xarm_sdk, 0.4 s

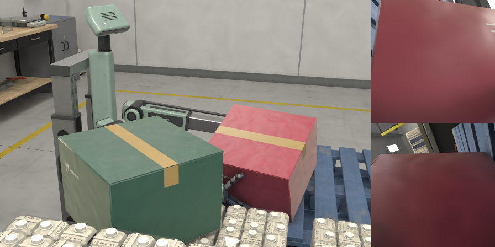R 734 -347 724, 99 7 13, 10 34 -93, 126, tips 0 -101 126, 12 102 129, -12 102 129. L 858 -4 791, 55 -84 4, -26 -12 96, 126, tips 0 101 126, 12 -101 130, -12 -103 128. Camera 908 -1979 1627, -24 91 -35, 97 26 0
right.set_servo_cartesian([734.1, -347.3, 724.3, -82.3, 19.4, -83.5])
right.set_gripper_position(850)
right.move_thumb(0.0, -101.4, 125.8)
right.move_index(11.5, 101.8, 128.9)
right.move_middle(-11.5, 102.0, 128.7)
left.set_servo_cartesian([858.2, -4.5, 791.3, 87.4, -16.4, 34.0])
left.set_gripper_position(850)
left.move_thumb(0.0, 100.5, 126.3)
left.move_index(11.5, -100.6, 129.7)
left.move_middle(-11.5, -102.8, 128.2)

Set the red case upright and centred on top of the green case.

right.set_servo_cartesian([738.4, -333.9, 741.8, -83.8, 15.4, -84.0])
right.move_thumb(0.0, -101.9, 125.2)
right.move_index(11.5, 101.3, 129.1)
right.move_middle(-11.5, 102.9, 127.7)
left.set_servo_cartesian([857.0, -23.1, 811.6, 87.6, -15.8, 34.6])
left.move_thumb(0.0, 101.0, 126.8)
left.move_index(11.5, -102.5, 128.0)
left.move_middle(-11.5, -101.4, 128.9)
